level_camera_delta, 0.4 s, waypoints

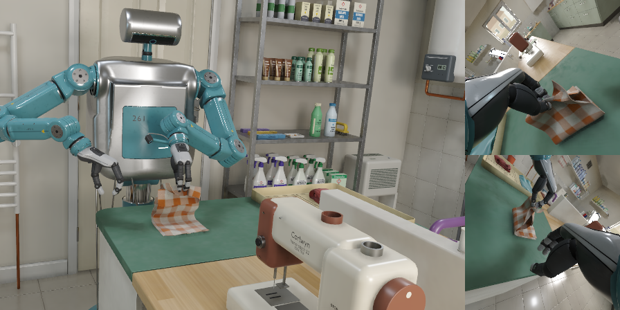R -338 444 1411, 17 99 -4, 96 -17 -21, 32, tips 15 23 125, 21 70 125, 4 70 125. L -129 434 1464, 7 99 -13, -43 15 89, 0, tips 15 -38 125, 22 -53 125, 4 -54 124. Base. Camera 1417, 2 21 98, 100 -7 0

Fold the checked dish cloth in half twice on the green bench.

R500500500500500500501t500500500i500500500m500500500 L486484526491500496499t502483494i499509496m500503499 B500500500
